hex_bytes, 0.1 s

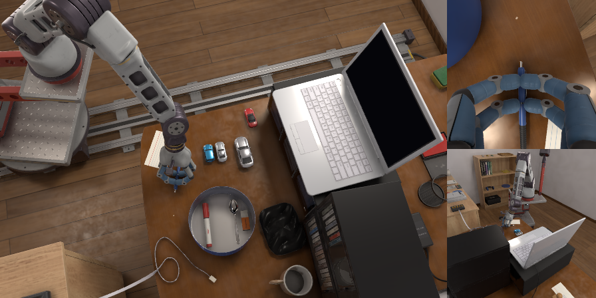R -144 1237 365, -4 91 -42, -99 1 11, 0, tips 18 -7 130, 18 5 130, -18 11 131, -18 -10 131. Base. Camera 1254, 0 93 36, 100 0 0

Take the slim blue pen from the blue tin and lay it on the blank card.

8247FE7B2800800800FEF800800800800800800800800800800800800800800800
